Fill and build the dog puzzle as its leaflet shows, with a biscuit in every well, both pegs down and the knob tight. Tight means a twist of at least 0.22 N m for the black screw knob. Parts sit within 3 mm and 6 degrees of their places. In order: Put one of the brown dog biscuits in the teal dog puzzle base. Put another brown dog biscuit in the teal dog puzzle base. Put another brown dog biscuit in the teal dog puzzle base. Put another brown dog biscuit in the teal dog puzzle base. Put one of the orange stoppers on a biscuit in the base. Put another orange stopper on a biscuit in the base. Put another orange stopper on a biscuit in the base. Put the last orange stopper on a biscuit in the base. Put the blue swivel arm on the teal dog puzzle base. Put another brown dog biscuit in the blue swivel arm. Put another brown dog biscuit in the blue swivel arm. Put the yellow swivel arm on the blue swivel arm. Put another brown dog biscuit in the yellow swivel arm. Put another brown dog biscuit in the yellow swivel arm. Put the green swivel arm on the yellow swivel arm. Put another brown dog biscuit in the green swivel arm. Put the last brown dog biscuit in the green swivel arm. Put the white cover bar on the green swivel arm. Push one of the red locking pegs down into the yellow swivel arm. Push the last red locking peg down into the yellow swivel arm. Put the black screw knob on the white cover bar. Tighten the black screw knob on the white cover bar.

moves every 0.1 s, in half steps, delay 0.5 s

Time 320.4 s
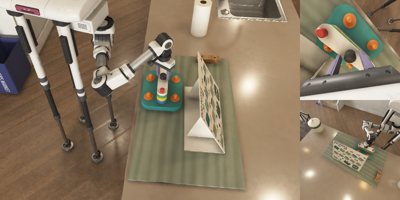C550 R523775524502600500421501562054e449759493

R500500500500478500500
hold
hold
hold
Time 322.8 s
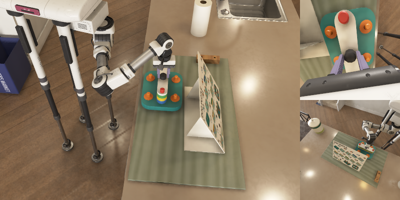C550 R523775525501600501400501499036e449758493

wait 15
R500500500500516500500
R500500500500546500500
R500500500500566500500
R500500500500572500500
R501500498500572500500
R501500498500574500500
R500500500501574498500
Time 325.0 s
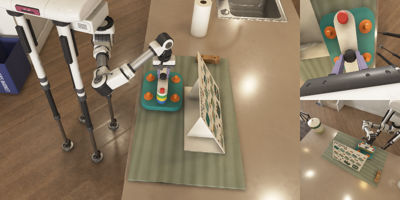C550 R523775525501600501400501503035e449758493

R500500500501572498500
R500500500500572500500
R500500500500572500500
R501500498500572500500
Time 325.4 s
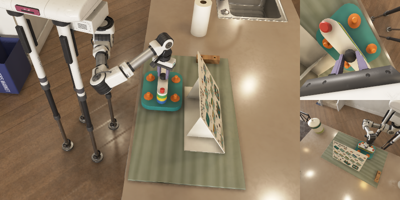C550 R523775525501600500415501553035e447754493

R500500500500572500500
R500500500500574500500
R500500500500574500500
R500500500500572500500
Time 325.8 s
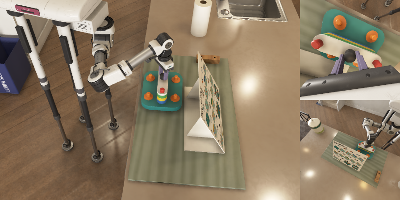C550 R523775525501600500456501590035e445750493

R500500500500572500500
R500500500503572499500
R500500500501572498500
R500500500500574500500
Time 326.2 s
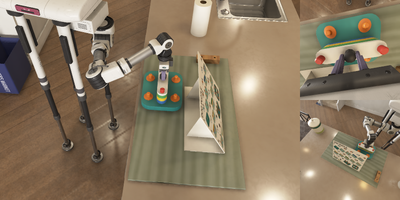C550 R523775524501600499509501600035e443745493

R500500500500574500500
R500500500501572498500
R500500500501572498500
R500500500501572498500
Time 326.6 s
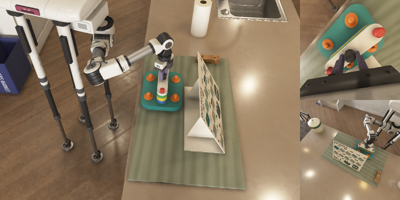C550 R523775524501600499554501584035e441740494

R500500500500572500500
R500500500500556500500
R500500500501528498500
hold
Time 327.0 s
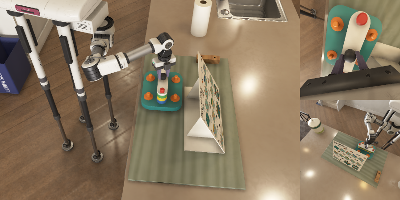C550 R523775524500600499593500536035e439734495

R500500500500500500500
hold
R500500500500500500519
hold
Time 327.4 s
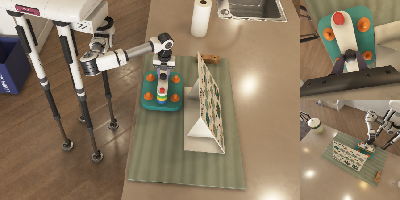C550 R523775524500600499599500487035e438729497

hold
hold
hold
hold
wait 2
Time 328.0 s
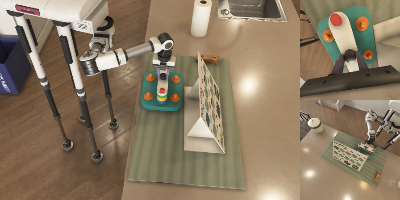C550 R523775524500600499599500484035e438728497

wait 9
R500500500500486500500
R500500500500462500500
R500500500500444500500
R500500500500440500500
R499500502500440500500
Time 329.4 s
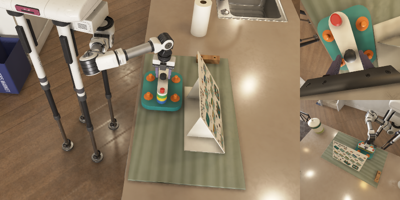C550 R523775524500600499599500484054e438728497

R502500501500438500500
R502500501500438500500
R500500500500440500500
R499500502500440500500
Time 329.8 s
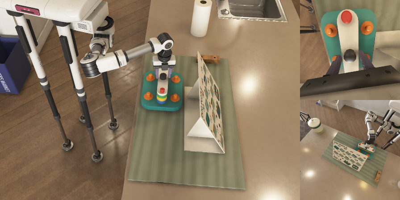C550 R523775524500600499599500514054e438731496

R500500500498440499500
R500500500498440499500
R498502499500438500500
R500500500500438500500
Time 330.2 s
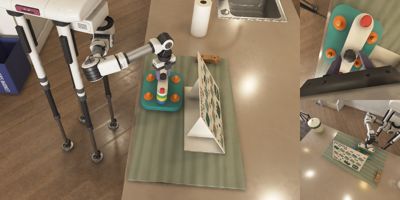C550 R523775524501600500582500557054e440735495

R500500500500440500500
R500500500499440502500
R502500501499438502500
R502500501500438500500
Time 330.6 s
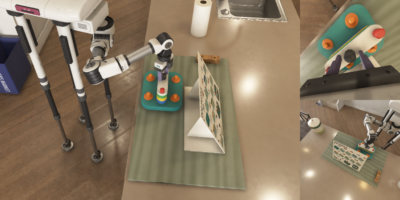C550 R523775524501600499548500588054e441740494

R500500500500440500500
R500500500500440500500
R500500500500440500500
R501500498500440500500
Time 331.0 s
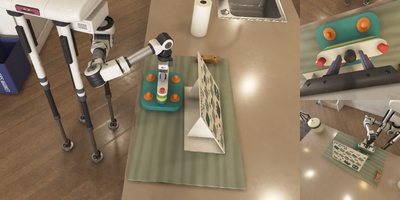C550 R523775524501600499503501600054e442743493

R500500500500438500500
R500500500500438500500
R500500500500440500500
R500500500500440500500
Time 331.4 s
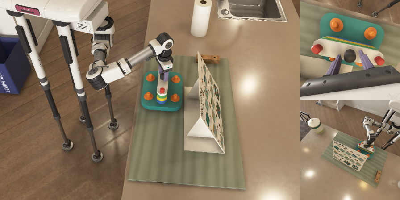C550 R523775525501600500458500591054e444747493

R500502500498440499500
R500500500498440499500
R500500500500452500500
R500500500
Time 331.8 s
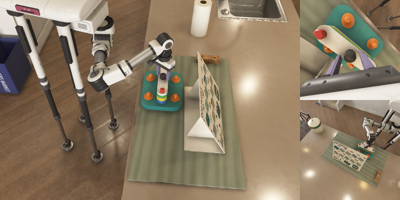C550 R523775525501600500421501562054e445750493

hold
R500500500499500502500
hold
R500500500500500500500
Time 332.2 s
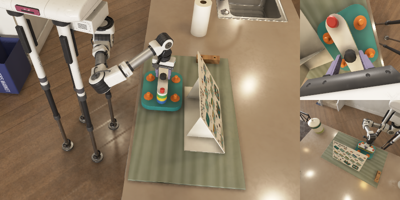C550 R523775525501600500402501522054e446753493

hold
hold
R499500502500500500496
hold
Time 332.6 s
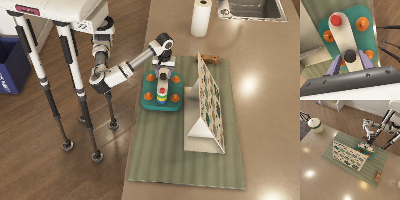C550 R523775525501600500401501516054e447754493

R500500500
hold
hold
R500500500500500500496
hold
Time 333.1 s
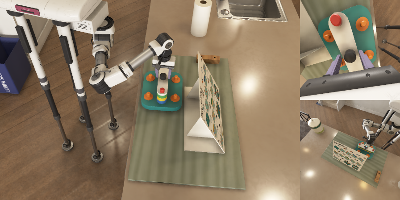C550 R523775525501600500401501516054e447754493

R500500500500500500496
hold
R500500500500500500496
hold
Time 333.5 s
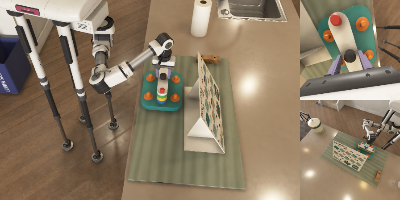C550 R523775525501600500401501516050e447754493

R500500500500500500496
hold
R500500500500500500496
hold
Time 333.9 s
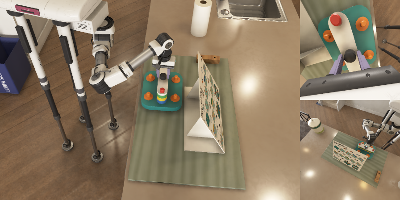C550 R523775525501600500401501516042e447754493

hold
hold
hold
hold
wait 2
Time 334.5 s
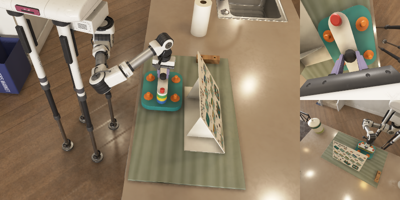C550 R523775525501600500401501516035e447754493

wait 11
R500500500500516500500
R500500500500542500500
R500500500500560500500
R500500500500566500500
R500500500500568500500
R500500500500568500500
R500500500500568500500
R500500500501568498500
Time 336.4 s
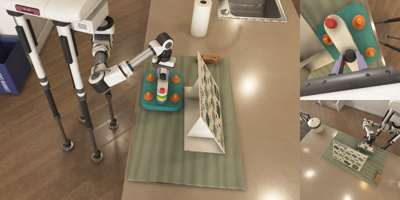C550 R523775525501600500405501531035e446753493

R500500500501566498500
R500500500500566500500
R500500500500568500500
R500500500500568500500
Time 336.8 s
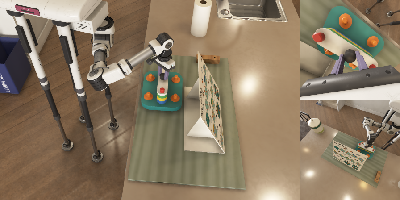C550 R523775525501600500432501573035e444749493

R500500500500566500500
R500500500500566500500
R500500500502568501500
R500500500502552501500
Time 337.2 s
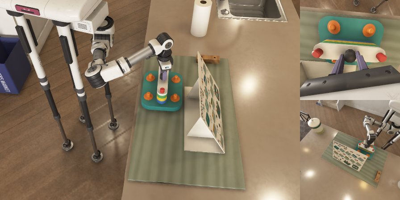C550 R523775524501600499483501599035e443744493

R500500500500524500500
hold
hold
R500500500501500498519e489472508
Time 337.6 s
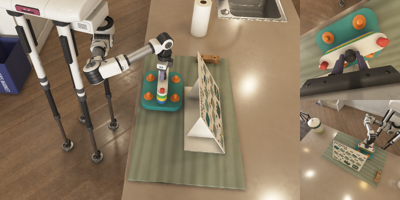C550 R523775524501600499533501594035e441739494

hold
R500500500500500500500
hold
hold
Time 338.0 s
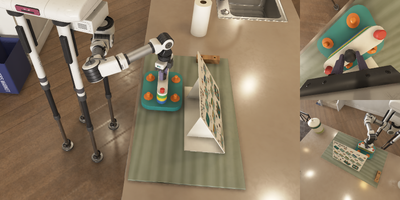C550 R523775524500600499549501587035e440737495

hold
hold
hold
hold
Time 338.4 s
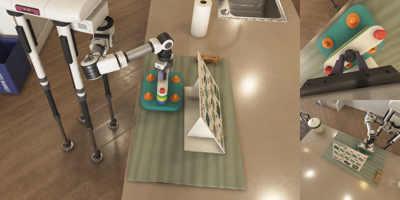C550 R523776524501600499549500587041e439733496

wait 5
Re504512497
Re509534491
Re516548488
Re514540491
hold
hold
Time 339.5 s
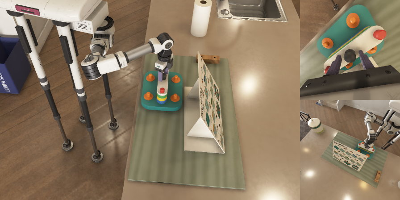C550 R523775524501600499549500587054e439733496

hold
hold
R500500500500500500496
hold
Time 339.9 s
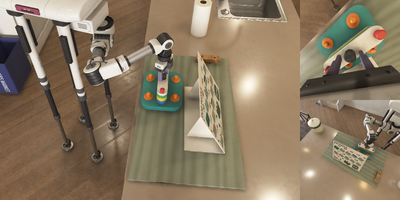C550 R523776524501600499549500587054e441741494

hold
R500500500500500500496
hold
R500500500500500500496
hold
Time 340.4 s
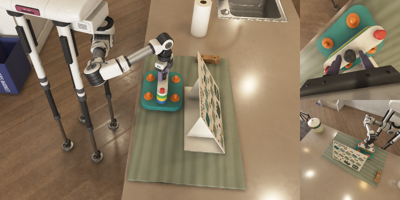C550 R523775524501600499549500587054e442742494

R500500500500500500496
hold
R500500500500500500496
hold
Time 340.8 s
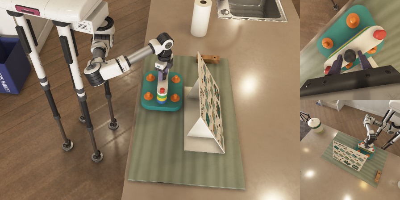C550 R523775524501600499549500587043e442742494

R500500500500500500496
hold
R500500500500500500496
hold
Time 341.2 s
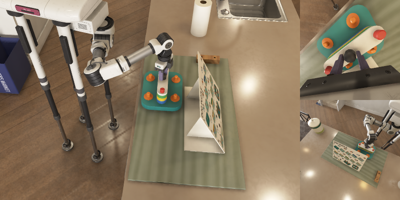C550 R523775524501600499549500587036e442742494

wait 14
R500500500500506500500
R500500500500518500500
R500500500500528500500
R500500500500530500500
R500500500500530500500
R500500500500532500500
R500500500500532500500
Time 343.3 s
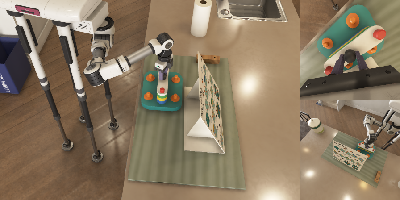C550 R523775524501600499550500586035e442742494

R500500500500530500500
R500500500500530500500
R500500500500530500500
R500500500500530500500
